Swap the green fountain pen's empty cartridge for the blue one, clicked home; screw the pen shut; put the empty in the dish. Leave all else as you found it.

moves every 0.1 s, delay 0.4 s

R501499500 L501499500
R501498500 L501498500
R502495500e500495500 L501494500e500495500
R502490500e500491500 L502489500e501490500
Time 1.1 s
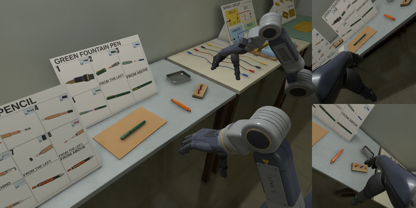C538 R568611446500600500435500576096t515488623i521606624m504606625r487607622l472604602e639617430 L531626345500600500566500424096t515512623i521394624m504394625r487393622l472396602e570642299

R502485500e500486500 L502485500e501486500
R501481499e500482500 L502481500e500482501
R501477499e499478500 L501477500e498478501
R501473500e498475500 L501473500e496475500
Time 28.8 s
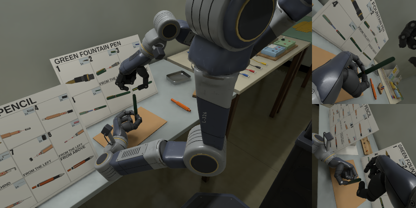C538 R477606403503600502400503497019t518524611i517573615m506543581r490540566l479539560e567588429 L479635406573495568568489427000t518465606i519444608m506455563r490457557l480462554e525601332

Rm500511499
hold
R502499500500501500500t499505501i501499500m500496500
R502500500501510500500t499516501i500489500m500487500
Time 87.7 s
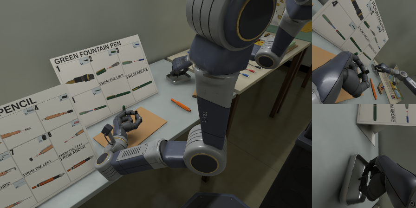C538 R527654515491587549402500481000t517536606i519553608m507545563r490543556l478542551e608591442 L479635406573495568568489427000t518465606i519445608m506455563r490457557l480462554e525601332

Rt500499500i500501500
Rt500498500i500502500
Rt500497501i500503500
Rt500496500i500504499
Rt500494501i499508500m500499504r500499502l500499501
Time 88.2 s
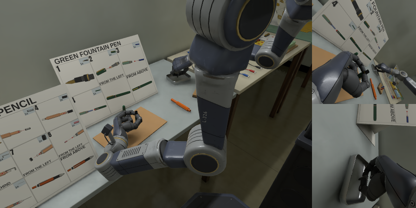C538 R527654515491587549402500481000t517536607i519553608m507545563r490543556l478542551e608591442 L479635406573495568568489427000t518465606i519445608m506455563r490457557l480462554e525601332

Rt500497500m500498507r500498506l501498505
Rt500500499m500498507r500498504l500498504
Rt500501499m500500506r500497504l501498504
Rm500500505r500498504l500499504
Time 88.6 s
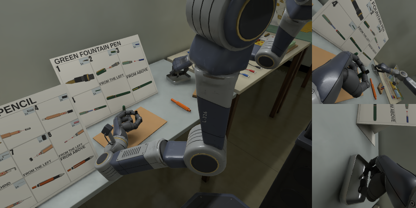C538 R527654515491587549402500481004t517532607i519557607m507545563r490543556l478542551e608591442 L479635406573495568568489427000t518465606i519445608m506455563r490457557l480462554e525601332

R501492500
R502482500
R508475492496499500500r500500502l501500502
R516473481491499499500
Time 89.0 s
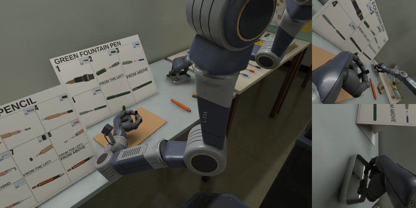C538 R527654515491587549402500481007t517531606i518563608m507543571r490540561l478539556e608591442 L479635406573495568568489427000t518465606i519445608m506455563r490457557l480462554e525601332

R524476472488500497500r500501501
R529481467485500496500r500501501
R532489464483500496500
R533497463483500496500
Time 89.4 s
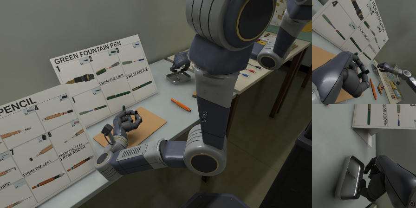C538 R529646513490588546402499480007t517531606i518563608m507543574r490539565l479539559e610591442 L479635406573495568568489427000t518465606i519445608m506455563r490457557l480462554e525601332

R531502464483500496500e509505483
R528503467484500497500e508503486
R522509474486500497500
R515515482490500498500
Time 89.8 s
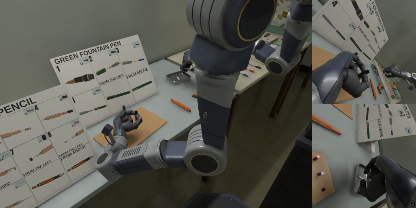C538 R543640495495597523402500480007t517531606i518563608m507543574r490540566l479539560e617595431 L479635406573495568568489427000t518465606i519445608m506455563r490457557l480462554e525601332

R509516490494500498500
R504511496497500499500
R501505498
R501501499
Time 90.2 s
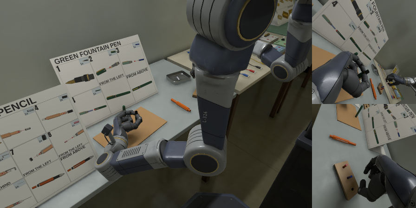C538 R552643484499600505402499481007t517531606i518563608m507543574r490540566l479539560e619596427 L479635406573495568568489427000t518465606i519445608m506455563r490457557l480462554e525601332

hold
hold
R499499495
R498498492499500500500
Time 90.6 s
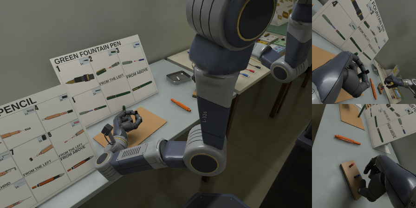C538 R554647483500600501402500481007t517531606i518563608m507543574r490540566l479539560e618596425 L479635406573495568568489427000t518465606i519445608m506455563r490457557l480462554e525601332

R499498493
R500499496
R500500497
hold
hold
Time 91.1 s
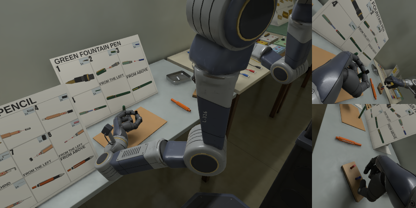C538 R554647481500600500402500481007t517531606i518563608m507543574r490540566l479539560e618597424 L479635406573495568568489427000t518465606i519445608m506455563r490457557l480462554e525601332

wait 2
R500505500500500499500
R500511500
R500513500
R500513500
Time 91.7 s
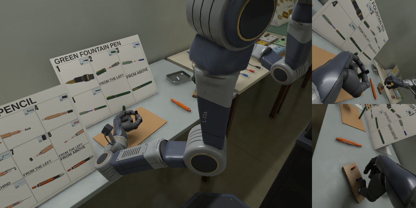C538 R553647480500600500402500481007t517531606i518563608m507543574r490540566l479539560e618597423 L479635406573495568568489427000t518465606i519445608m506455563r490457557l480462554e525601332

R501510500
R501506499
R501503499
hold
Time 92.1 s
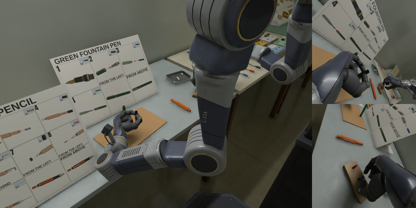C538 R553651480501600499402500481007t517531606i518563608m507543574r490540566l479539560e617597424 L479635406573495568568489427000t518465606i519445608m506455563r490457557l480462554e525601332

hold
hold
R500498499t500505500i500495500
R500498498
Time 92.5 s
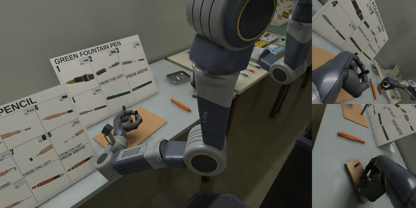C538 R553654480501600500402500481007t517531606i518563608m507543574r490540566l479539560e617597424 L479635406573495568568489427000t518465606i519445608m506455563r490457557l480462554e525601332

Ri500495500
Ri501495500
Rt500501500i501495500
Rt500501500i501495500
Rt500498500i500499499
